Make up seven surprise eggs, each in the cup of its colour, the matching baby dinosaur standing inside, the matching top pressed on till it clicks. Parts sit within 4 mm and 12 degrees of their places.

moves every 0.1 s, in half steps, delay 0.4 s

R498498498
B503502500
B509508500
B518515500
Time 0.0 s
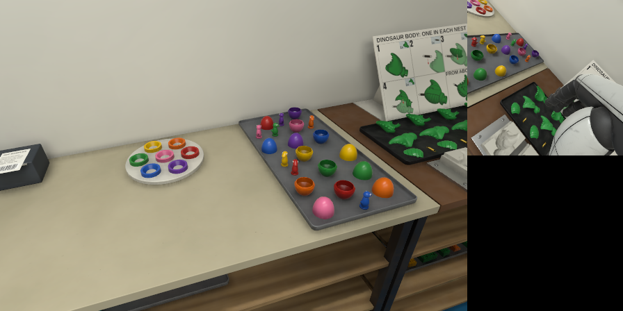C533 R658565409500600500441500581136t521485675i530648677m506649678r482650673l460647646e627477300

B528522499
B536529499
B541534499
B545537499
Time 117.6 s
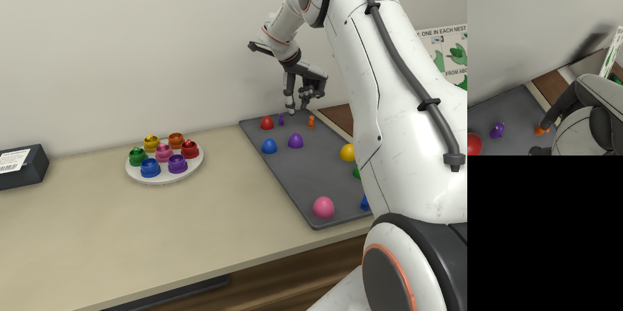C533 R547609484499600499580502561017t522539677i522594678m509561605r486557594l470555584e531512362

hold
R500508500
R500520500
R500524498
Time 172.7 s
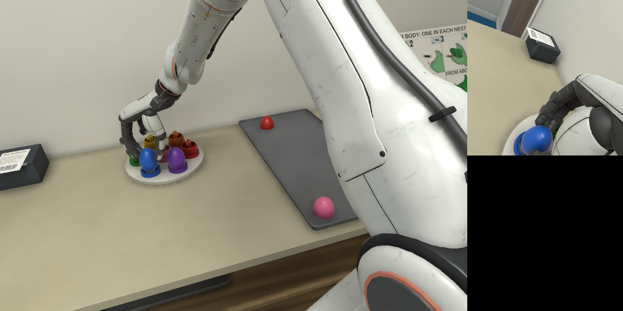C533 R429613430495600499406495534037t521534677i534593678m509592678r486561579l469559572e506497345

hold
R502498498
hold
hold
hold
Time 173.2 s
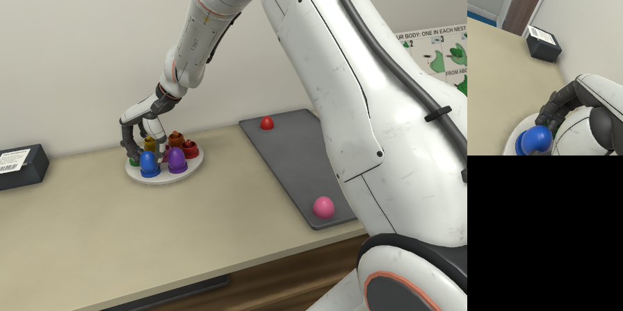C533 R429615430495600498406495534037t521534677i534593678m509592678r486561579l469559572e506498345

Rt501505499i500498499m500498499
R500496500t500499500i500499500m500499500
Ri500501500m500501500
R500496498t500499500i500502500m500502500
R502494498t500498500i500503500m500503500
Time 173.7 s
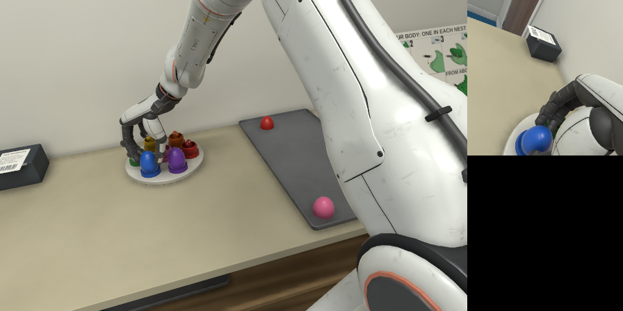C533 R429615430495600499406495534038t521533677i534593678m509592678r486561579l469559572e506498345

R502486498t500497500i500503500m500503500
R503466496t500493500i500509500m500511500r500497504l500500503
R510444492t500496500r500497509l501497507
R540434481498500500500t500499500r500497509l500498505
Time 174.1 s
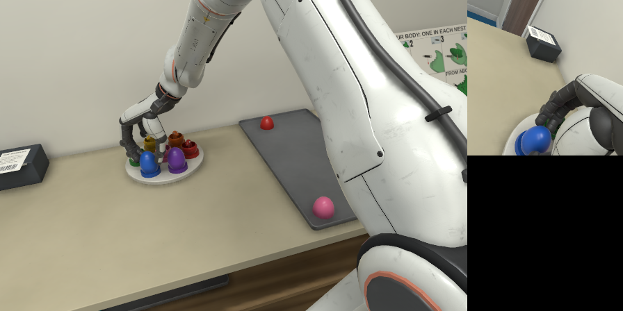C533 R429615430495600499406495534041t521532677i534595678m509593678r486561579l469559572e506498345

R573444471r500500503l501498507
R593462463496500501500t500501500r500500503l501499506
R602484458494500499500t500501500r500500503l501498504
R608496458494498499500l500500502
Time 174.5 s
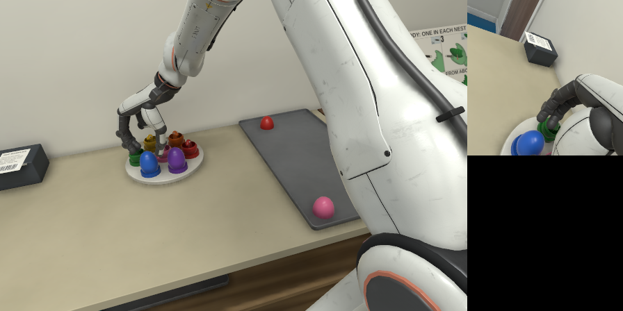C533 R431606429494600499406495534056t521526677i534604678m509604678r486557586l469557578e507495343

R608500458494498499500r500500503l500500501
R604500459
R602500458493500497500r500500502
R602500456
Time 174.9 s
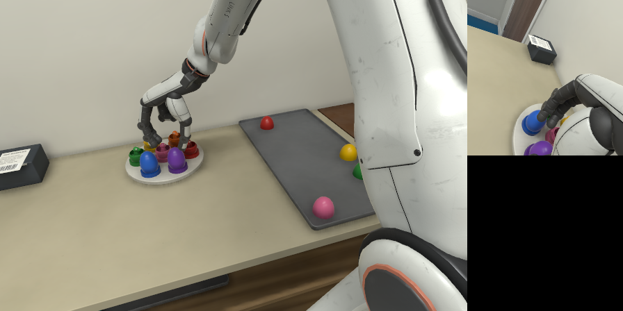C533 R451599421494600497406495534056t521528677i534604678m509605678r486557591l470555584e518484334

R604500457493498497500
R604500457
R602502458494498497500
R600500456492500498500
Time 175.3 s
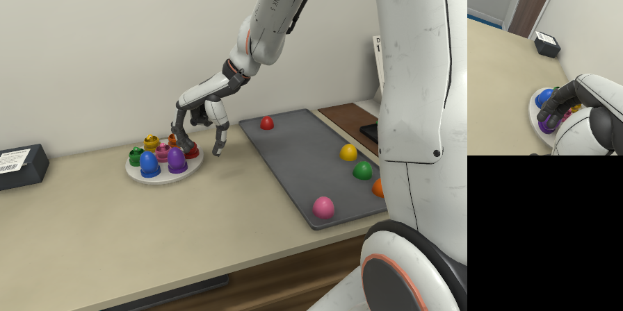C533 R473599412494600495406496534055t521528677i534604678m509605678r486557594l469556585e527478326

R600500456
R602502456494498497500
R602502456493498497500
R602502458
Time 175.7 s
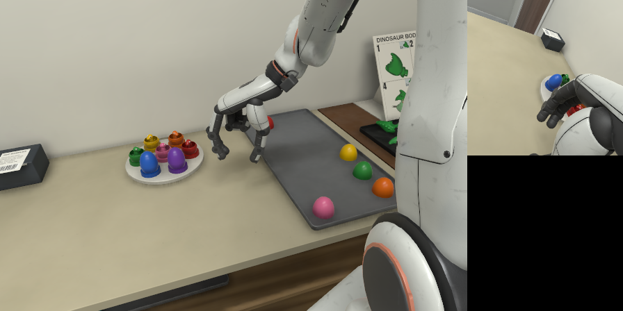C533 R496599403494600493406497534055t521528677i534604678m509605678r486557594l469556585e535475320

R599504460494500497500
R599516460493500497500
R591534460
R568556472494498497500
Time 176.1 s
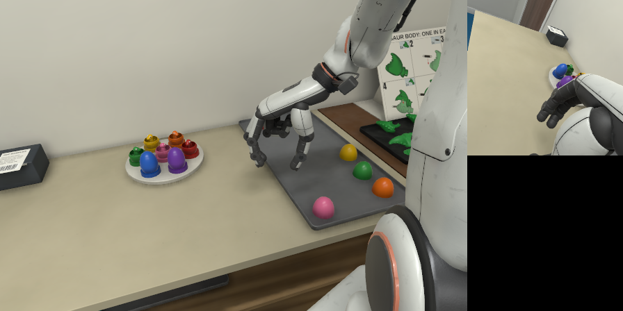C533 R518599394494599490406497534055t521528677i534604678m509605678r486557594l469556585e541473314

R542568484494498497500
R518548493
hold
R500498498
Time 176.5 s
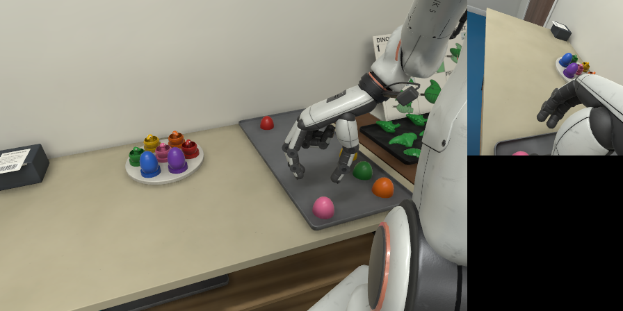C533 R538604386494599488406498534055t521528677i534604678m509605678r486557594l469556585e547473314

R500498498
hold
hold
R498500500
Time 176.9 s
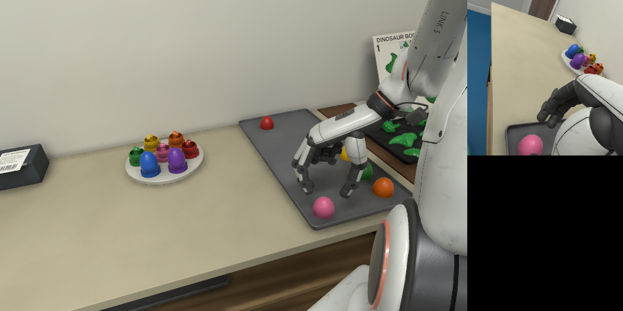C533 R542612384495599485406500533055t521528677i534604678m509605678r486557594l469556585e551476320

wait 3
R500518498
R502538500
R500546500
R500544500
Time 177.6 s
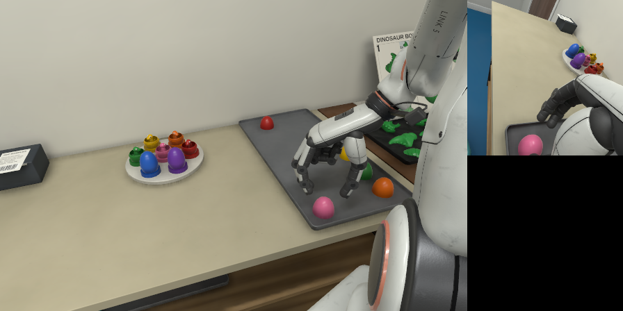C533 R542612384495599485406501533055t521528677i534604678m509605678r486557594l469556585e550476320

R498532498
R500520498
R500510500
hold
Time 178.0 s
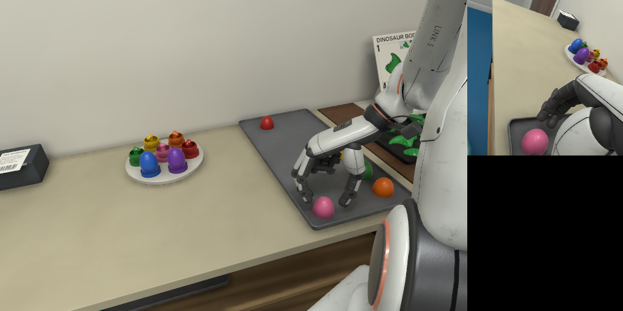C533 R542621385495599485406501533055t521528677i534604678m509605678r486557594l469556585e552479325

hold
R498498498
Rt500503500i499497500m500497500
Rt500506500i499495500m500495500
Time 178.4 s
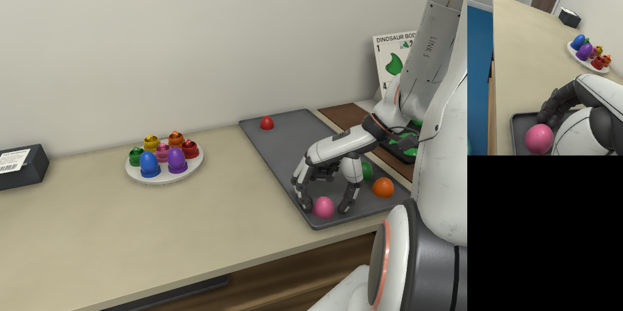C533 R542625385495599485406501533055t521528677i534604678m509605678r486557594l469556585e554481328

Ri500495500m500495500
Rt500505500i500495500m500495500
Rt500504500i500495500m500495500
Rt500504500i500495500m500495500
Rt500500499i500495500m499500500
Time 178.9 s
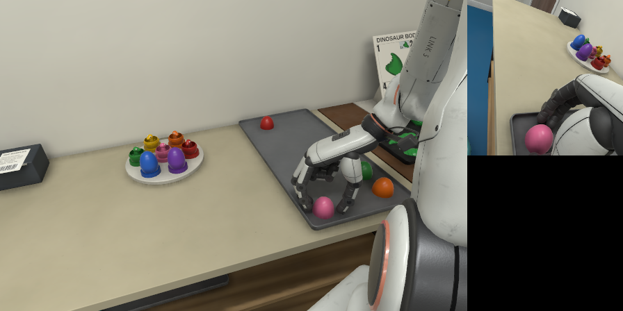C533 R542625385495599485406501533050t521531677i533602678m509602678r486557594l469556585e554481328

Rt500501500i501500500m500499500
Rt500507499i500499500m500497499r500500499l501500499
Rt501511498i499497499m500495498r500500496l501501496
Rt501509498i499497499
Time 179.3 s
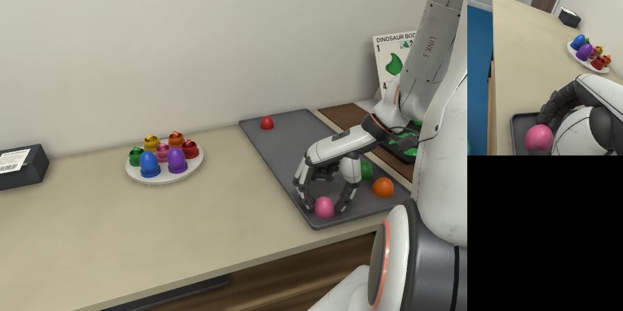C533 R542625385495599485406501533039t521535677i534595678m509597678r486557594l469556585e554481328

Rt501509498i499496499r500500496l501501496
Rr500500496l501501497
Rr500500496l501501497
R500498500r500501496l500501497
